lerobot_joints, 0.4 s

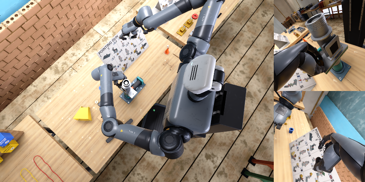R joints 40 121 -60 135 89 -23 17, 470 -371 334, 0 1 -100, 94 34 1, 16, tips 17 24 108, 26 68 109, 6 44 75, -13 40 66. L joints 68 17 -72 73 108 -79 -70, 449 -98 184, -12 13 -99, 71 70 1, 20, tips 17 -29 123, 25 -66 124, 6 -65 124, -13 -40 60. Torso joints 749. Base. Camera 229 252 1302, 8 -28 -96, -96 -28 0
{"right_j1.pos": 39.9, "right_j2.pos": 121.3, "right_j3.pos": -60.1, "right_j4.pos": 134.5, "right_j5.pos": 88.9, "right_j6.pos": -23.1, "right_j7.pos": 17.0, "right_grip.pos": 16, "right_thumb_x.pos": 17.2, "right_thumb_y.pos": 23.6, "right_thumb_z.pos": 108.0, "right_index_x.pos": 25.9, "right_index_y.pos": 68.0, "right_index_z.pos": 109.1, "right_middle_x.pos": 5.6, "right_middle_y.pos": 43.6, "right_middle_z.pos": 74.7, "right_ring_x.pos": -13.1, "right_ring_y.pos": 40.4, "right_ring_z.pos": 66.4, "left_j1.pos": 68.1, "left_j2.pos": 16.8, "left_j3.pos": -72.4, "left_j4.pos": 72.8, "left_j5.pos": 108.0, "left_j6.pos": -78.8, "left_j7.pos": -70.3, "left_grip.pos": 21, "left_thumb_x.pos": 16.6, "left_thumb_y.pos": -28.9, "left_thumb_z.pos": 123.4, "left_index_x.pos": 25.3, "left_index_y.pos": -66.2, "left_index_z.pos": 124.2, "left_middle_x.pos": 5.6, "left_middle_y.pos": -65.0, "left_middle_z.pos": 124.3, "left_ring_x.pos": -13.2, "left_ring_y.pos": -40.0, "left_ring_z.pos": 59.6, "t1.pos": 748.8, "forward.pos": 0.0, "left.pos": 0.0, "turn_left.pos": 0.0}

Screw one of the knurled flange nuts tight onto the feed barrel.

{"right_j1.pos": 39.9, "right_j2.pos": 121.3, "right_j3.pos": -60.0, "right_j4.pos": 134.4, "right_j5.pos": 89.0, "right_j6.pos": -23.2, "right_j7.pos": 16.9, "right_grip.pos": 16, "right_thumb_x.pos": 17.2, "right_thumb_y.pos": 23.3, "right_thumb_z.pos": 108.1, "right_index_x.pos": 26.1, "right_index_y.pos": 67.7, "right_index_z.pos": 109.3, "right_middle_x.pos": 5.6, "right_middle_y.pos": 43.6, "right_middle_z.pos": 74.8, "right_ring_x.pos": -13.3, "right_ring_y.pos": 40.0, "right_ring_z.pos": 65.9, "left_j1.pos": 64.0, "left_j2.pos": 34.1, "left_j3.pos": -78.5, "left_j4.pos": 98.7, "left_j5.pos": 91.1, "left_j6.pos": -47.3, "left_j7.pos": -20.0, "left_grip.pos": 3, "left_thumb_x.pos": 17.7, "left_thumb_y.pos": -36.8, "left_thumb_z.pos": 121.3, "left_index_x.pos": 25.3, "left_index_y.pos": -63.9, "left_index_z.pos": 123.3, "left_middle_x.pos": 5.6, "left_middle_y.pos": -61.5, "left_middle_z.pos": 122.9, "left_ring_x.pos": -13.2, "left_ring_y.pos": -40.3, "left_ring_z.pos": 64.0, "t1.pos": 748.4, "forward.pos": 0.0, "left.pos": 0.0, "turn_left.pos": 0.0}
